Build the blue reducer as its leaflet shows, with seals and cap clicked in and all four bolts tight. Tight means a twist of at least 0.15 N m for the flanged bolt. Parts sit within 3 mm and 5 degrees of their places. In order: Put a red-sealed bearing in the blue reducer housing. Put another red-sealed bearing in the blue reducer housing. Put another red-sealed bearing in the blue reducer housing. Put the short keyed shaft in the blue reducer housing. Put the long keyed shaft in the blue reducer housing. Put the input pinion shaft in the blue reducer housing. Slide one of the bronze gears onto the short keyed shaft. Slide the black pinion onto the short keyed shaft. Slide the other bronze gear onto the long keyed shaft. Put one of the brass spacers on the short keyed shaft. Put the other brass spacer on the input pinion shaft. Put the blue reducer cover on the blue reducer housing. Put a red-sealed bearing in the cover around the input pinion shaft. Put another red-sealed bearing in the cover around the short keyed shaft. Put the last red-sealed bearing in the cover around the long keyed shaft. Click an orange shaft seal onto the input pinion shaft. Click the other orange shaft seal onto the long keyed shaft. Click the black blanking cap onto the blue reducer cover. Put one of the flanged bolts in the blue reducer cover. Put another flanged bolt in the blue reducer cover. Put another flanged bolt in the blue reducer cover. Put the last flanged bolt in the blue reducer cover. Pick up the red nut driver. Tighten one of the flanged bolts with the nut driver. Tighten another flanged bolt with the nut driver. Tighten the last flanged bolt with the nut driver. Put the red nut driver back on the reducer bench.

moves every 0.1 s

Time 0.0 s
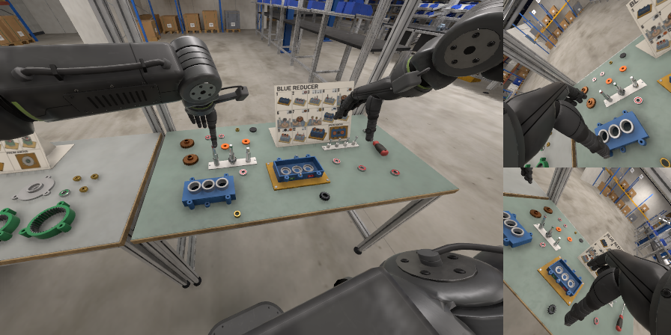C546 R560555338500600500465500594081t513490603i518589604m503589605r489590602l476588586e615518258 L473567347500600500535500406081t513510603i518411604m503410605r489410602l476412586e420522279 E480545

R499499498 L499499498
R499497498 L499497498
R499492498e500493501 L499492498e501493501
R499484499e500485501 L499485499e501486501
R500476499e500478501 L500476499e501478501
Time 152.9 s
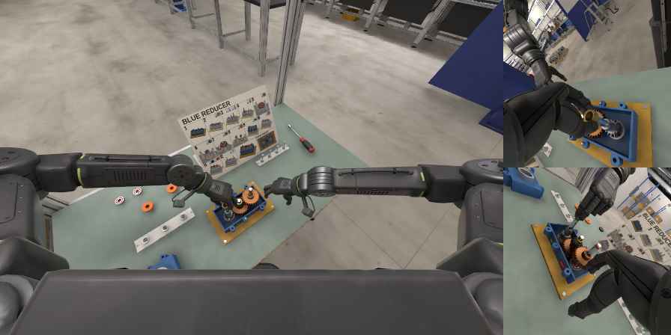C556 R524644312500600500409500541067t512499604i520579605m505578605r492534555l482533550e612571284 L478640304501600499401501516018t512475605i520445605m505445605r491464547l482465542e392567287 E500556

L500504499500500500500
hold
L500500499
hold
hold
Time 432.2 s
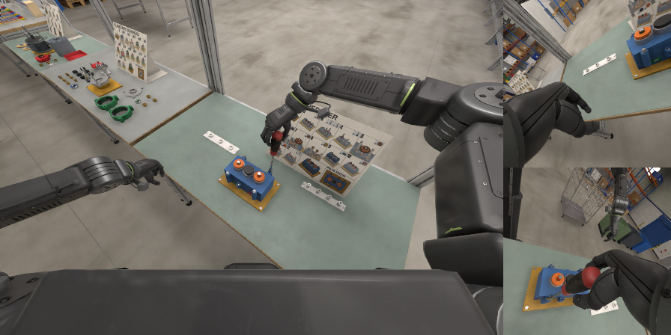C556 R521604346501600501409501459036t513515605i520564605m506563605r491534555l482533550e592548304 L420630325500600500483500401010t513476605i513444606m505463562r491466555l482467550e372559246 E500556

R499498498499459501500
R500498498499477500500t500505500i500495500m500496500e477494510
R501498498500488500500t500504500i500495500m500496500e486494506
R502499498500503500500t500504500i500495500m500496500
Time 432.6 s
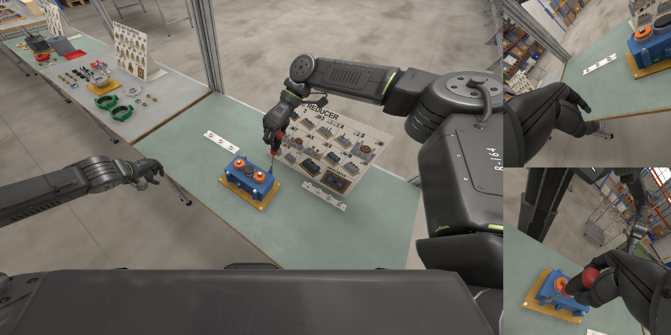C556 R521603346500600500424500434026t513519605i520558606m506558605r491534555l482533550e584547308 L420630325500600500483500401010t513476605i513444606m505463562r491466555l482467550e373559246 E500556

R502500499500527500500t500504499i500498499m500499500
R502500499500549499500t501515496i499494498m499496498r500500499l500500499
R501500499500563500500t502524492i499489497m499491497r500500497l501500498e540482476
R502499498501569501500t503526490i498486496m499489495
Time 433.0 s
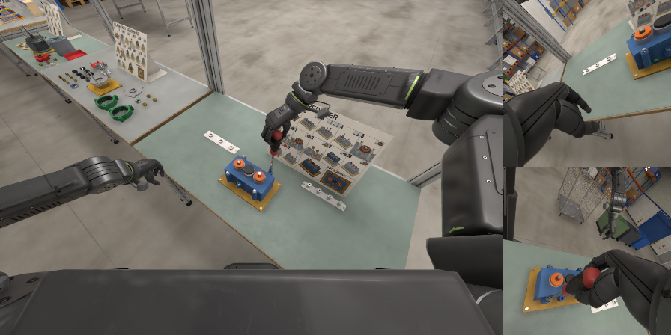C556 R521603346502600500402502480023t512522604i520558605m505557605r491534553l482533548e592544304 L420630325500600500483500401010t513476605i513444606m505463562r491466555l482467550e373559246 E500556

R501499498501570501500i498485496m500488496r500500498l501500498e521456477
R500499498501565502500t504525491r500500498l500500498e501441482
R499499498501553502500r500500498
R500499498501542502500r500500498l500500498
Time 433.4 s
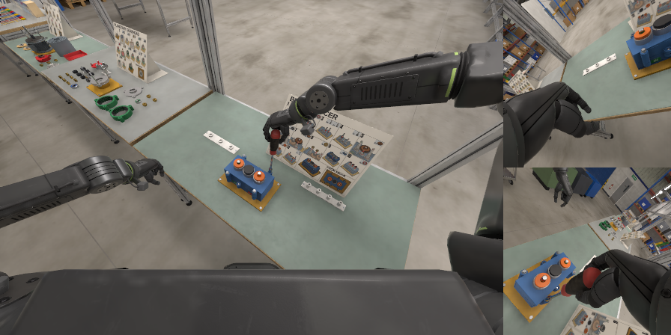C556 R520603347502600500412501548022t512522604i520558605m505557605r492534551l482533546e595527298 L420630325500600500483500401010t513476605i513444606m505463562r491466555l482467550e372559247 E500556

R502499498500535501500e460443493
R502499497500533501500t504524492r500501498l501501498e475468496
R501500496499540500500e504508502
R501500498501553500500t504523492i498487496m499490496r500501498l500501499e519536510
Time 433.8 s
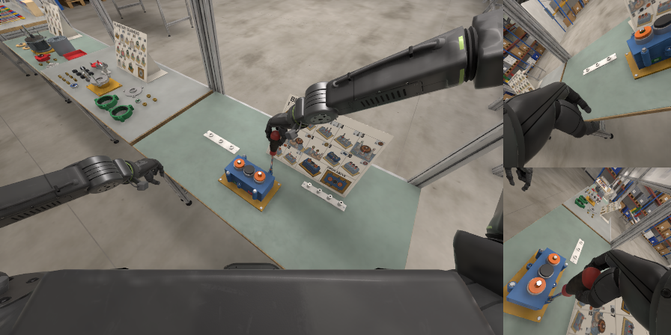C556 R521603345502600498438503579023t512522604i520557605m505557605r492535549l483534544e587515296 L421630325500600500483500401010t513476605i513444606m505463562r491466555l482467550e373559247 E500556

R502499501502564501500t504522492l500501499
R503498503503570501500m500491497
R501499502503572500500t504523492r500501499l500501499e460508523
R499499499502570499500e443492520
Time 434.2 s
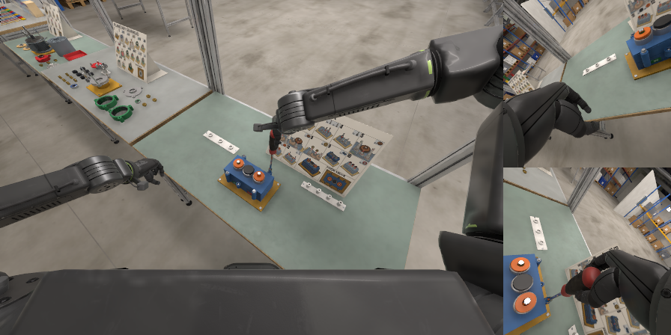C556 R521603347499600499510501599022t513522604i519558605m505556605r492536547l482535543e585524302 L420629325500600500483500401010t513476605i513444606m505463562r491466555l482467550e372559246 E500556

R499499498502553499500e448487513
R500498497501532499500
hold
R503499498
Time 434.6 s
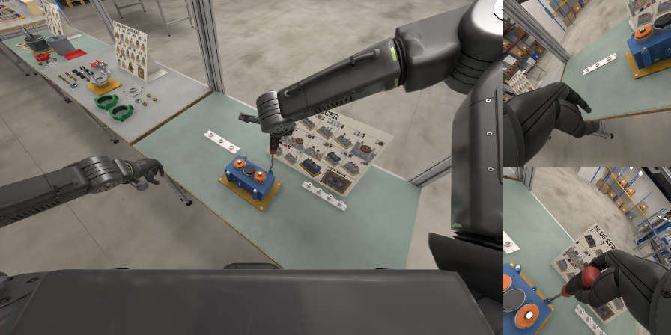C556 R521603346500600500546500589023t513522604i519558605m505557605r492536547l482535543e573520305 L421629325500600500483500401010t513476605i513444606m505463562r491466555l482467550e373559246 E500556

hold
hold
R500499499500498499500t502514496i499492498m500494498
R500499499500496500500t500502500i500499500m500499500
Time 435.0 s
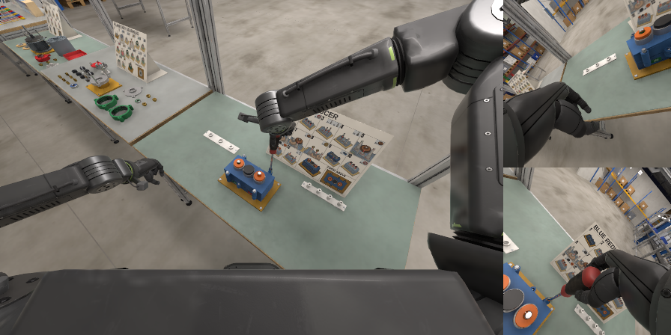C556 R521603346500600500545500589023t513522604i520558605m505557605r492536547l482535543e572520305 L420629325500600500483500401010t513476605i513444606m505463562r491466555l482467550e373559246 E500556

R501499499500495500500t500499500i500501500m500501500
R502500499500491500500t500499500i500501500m500502500
R502500499500475500500t500499500i500502500m500502500
R501500498500456500500t500498500i500502500m500502500e539509490
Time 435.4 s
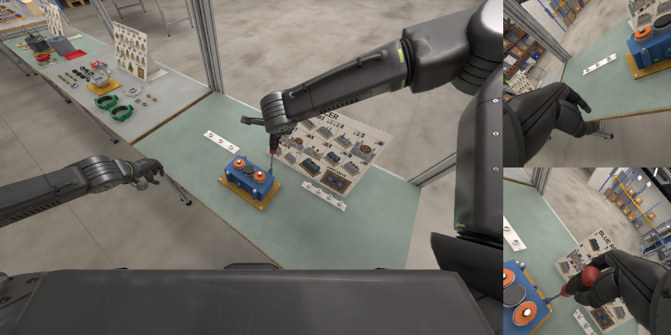C556 R521603346501600500530500596028t513519605i520561606m505559605r492536547l482535543e575520304 L421629325500600500483500401010t513476605i513444606m505463562r491466555l482467550e373559246 E500556

R501500498500442501500t500494500i500505500m500506500r500500501l500499502e554519486
R502500498500435501500t500495500i500504500m500504500r500497503l500499503e557524483
R502499498500433501500i500502500m500503500r500498505l500498505e552526482
R502499498500433501500r500499503l500499503
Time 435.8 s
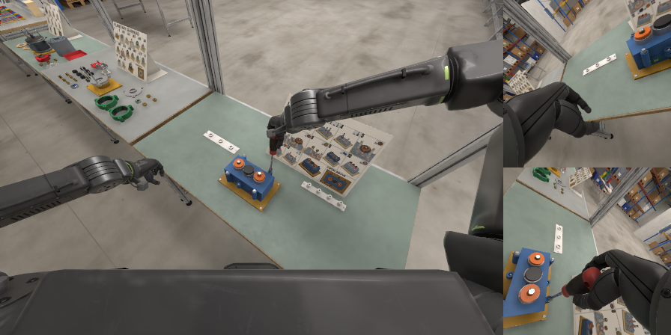C556 R520603346502600498460502592037t513515604i520565606m505564605r492534551l482533547e591526299 L420629325500600500483500401010t513476605i513444606m505463562r491466555l482467550e372559246 E500556

R501499499501437501500r500500502l500500502
R501498501501441502500r500500502l500500501e518521495
R500497502501443503500l500500501
R500498501500441503500r500500502l500500501
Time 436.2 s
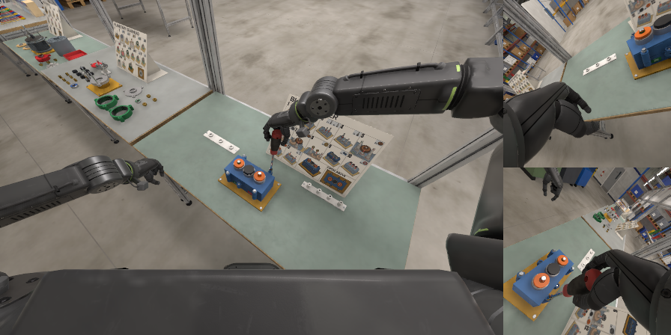C556 R521603346503600500412503547037t513514604i520564606m505564605r492534553l481533548e599533297 L420630325500600500483500401010t513476605i513444606m505463562r491466555l482467550e373559247 E500556

R500498500500438503500r500500502l501500501
R501499499499435503500l501499502e483542519
R500498498499433503500l500500501
R499499498499432502500l500500501e458520526
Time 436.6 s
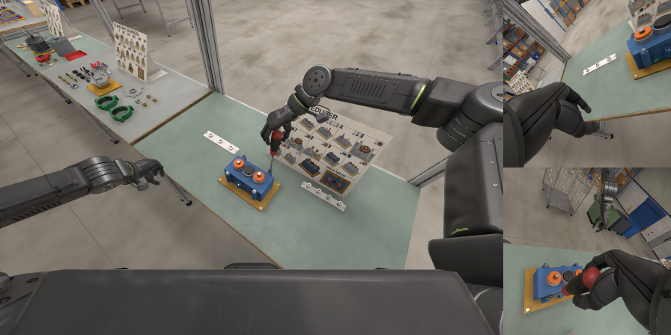C556 R521604347502600501401502486037t513514604i520564606m505564605r492534555l482533550e595547302 L420630325500600500483500401010t513476605i513444606m505463562r491466555l482467550e372559246 E500556

R498499497499441502500t500505500i500494500m500495500e455504524
R498498498499459501500
R500498498499477500500t500505500i500494500m500495500e476491510
R501498498500488500500t500499500i500498500m500495500
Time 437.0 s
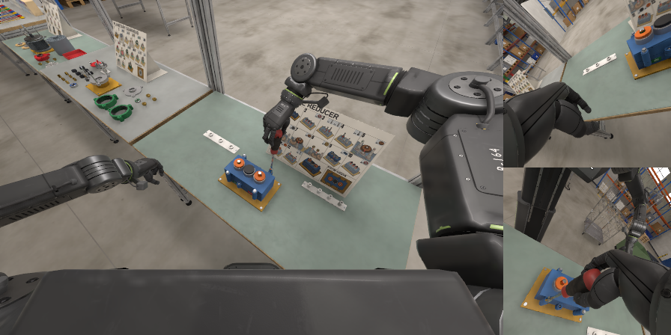C556 R521603346500600500423500436030t513517605i520560606m505559605r492534555l482533550e585547307 L421629325500600500483500401010t513476605i513444606m505463562r491466555l482467550e373559246 E500556

R502499498500503500500t500504499i500496499m500499499
R502499499500527499500t501515497i499491498m500495498r500500499l500500498
R502499499500550499500t501522494i499490497m500494497r500500497
R502499499501564500500t502521494i499489497m500493497l501500498e541482476
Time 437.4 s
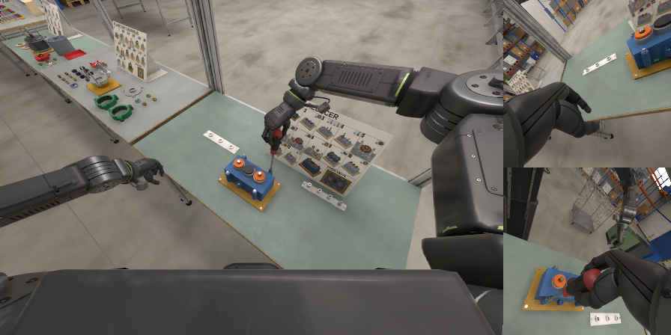C556 R521603346501600500411501454027t512519604i520559606m505557605r492534554l482533549e588545306 L420629325500600500483500401010t513476605i513444606m505463562r491466555l482467550e373559246 E500556

R502499498501569501500t503522493i498487496m500491497r500500498l501500498
R501498497501569502500t503524492i498486496m500490496r500500498e521455477
R500498497501564502500t503525491m500489496r500500498l500500498
R499498498501553502500r500500498l500500498
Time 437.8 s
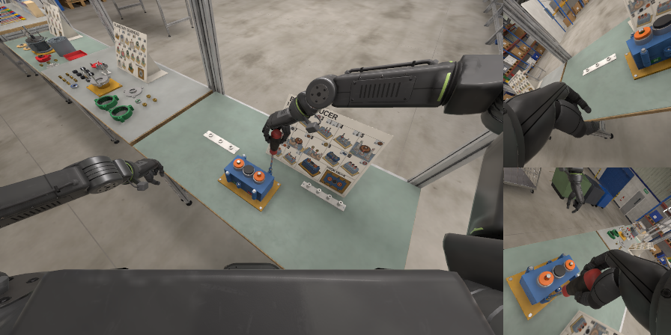C556 R521604347502600500407502536026t512520604i521559605m505558604r492533551l482533546e596533299 L420630325500600500483500401010t513476605i513444606m505463562r491466555l482467550e372559247 E500556

R500498498501542502500i497486496r500500498
R501498498500535501500r500500498l500501498e459442494
R502499497500532501500e474467496
R501500496499541500500e502508503
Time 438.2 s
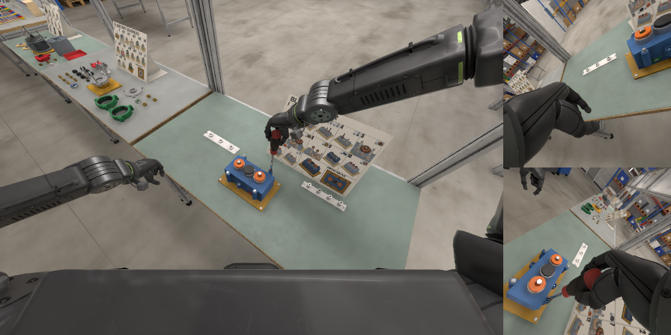C556 R521603346501600499429502570026t512520604i521559605m505558604r492533549l482534544e587514296 L421630325500600500483500401010t513476605i513444606m505463562r491466555l482467550e373559246 E500556

R501499498501553500500t504525492r500501499l500501499e518537510
R502498501502565500500
R503498503503570501500
R501498502503571500500e460507523
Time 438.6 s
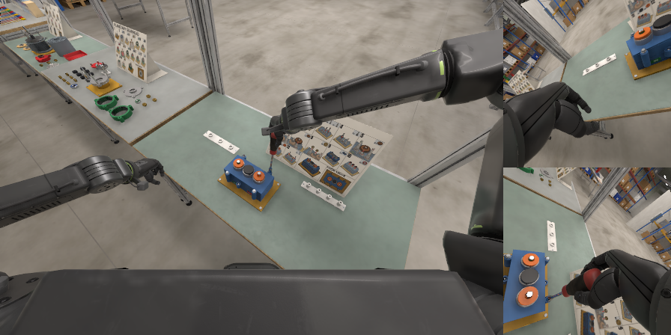C556 R521603346501600498481502598026t513520604i521559605m505558604r492534548l482535543e588523300 L420629325500600500483500401010t513476605i513444606m505463562r491466555l482467550e372559247 E500556

R499498499502570500500r499501499e444492520
R499498498502553499500e448487513
R500498497501532499500
hold
